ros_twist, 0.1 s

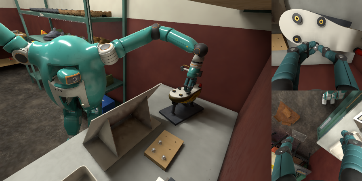R 364 -305 468, 0 0 -100, 0 100 0, 126, tips 0 -75 146, 12 74 147, -12 74 147. L 171 718 199, 0 0 -100, -63 78 0, 4, tips 0 11 145, 12 -10 146, -12 -10 146. Base. Camera 850 334 600, -86 8 -51, 7 100 4

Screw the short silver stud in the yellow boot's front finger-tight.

right_twist: {linear: {x: 0.000, y: 0.000, z: 0.000}, angular: {x: 0.00, y: 0.00, z: 0.00}}
right_gripper: {position: 0.126}
right_thumb: {thumb_x: 0.000, thumb_y: 0.000, thumb_z: 0.000}
right_index: {index_x: 0.000, index_y: 0.000, index_z: 0.000}
right_middle: {middle_x: 0.000, middle_y: 0.000, middle_z: 0.000}
left_twist: {linear: {x: 0.005, y: 0.001, z: 0.003}, angular: {x: 0.00, y: -0.01, z: -1.95}}
left_gripper: {position: 0.000}
left_thumb: {thumb_x: 0.000, thumb_y: 0.013, thumb_z: 0.010}
left_index: {index_x: 0.000, index_y: -0.012, index_z: 0.005}
left_middle: {middle_x: 0.000, middle_y: -0.017, middle_z: 0.002}
cmd_vel: {linear: {x: 0.000, y: 0.000}, angular: {z: 0.00}}
